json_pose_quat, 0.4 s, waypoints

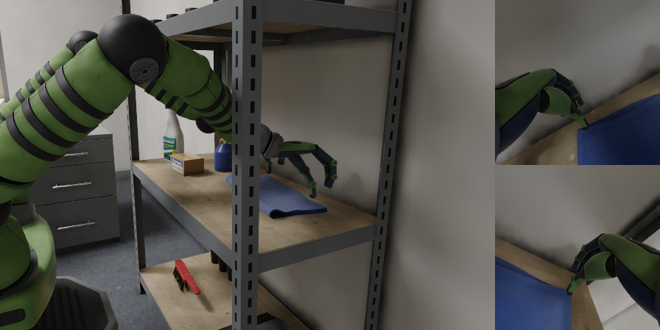R 786 -305 623, 40 -31 -86, 85 -21 48, 32, tips 15 18 147, 23 65 143, 6 64 144. L 818 -49 622, 46 -17 -87, -87 12 -48, 32, tips 15 -18 147, 23 -65 144, 6 -65 144. Camera 171 -1008 907, 48 84 -24, 87 -50 1
{"right": {"position": [0.786, -0.305, 0.623], "rotation": [0.256, 0.775, 0.574, 0.071], "gripper": 0.032, "thumb": [0.015, 0.018, 0.147], "index": [0.023, 0.065, 0.143], "middle": [0.006, 0.064, 0.144]}, "left": {"position": [0.818, -0.049, 0.622], "rotation": [0.125, -0.627, 0.737, -0.220], "gripper": 0.032, "thumb": [0.015, -0.018, 0.147], "index": [0.023, -0.065, 0.144], "middle": [0.006, -0.065, 0.144]}}

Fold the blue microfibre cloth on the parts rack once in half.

{"right": {"position": [0.747, -0.305, 0.668], "rotation": [0.271, 0.772, 0.569, 0.082], "index": [0.023, 0.066, 0.143]}, "left": {"position": [0.779, -0.040, 0.667], "rotation": [0.135, -0.625, 0.732, -0.235], "thumb": [0.015, -0.017, 0.146], "index": [0.023, -0.066, 0.144]}}
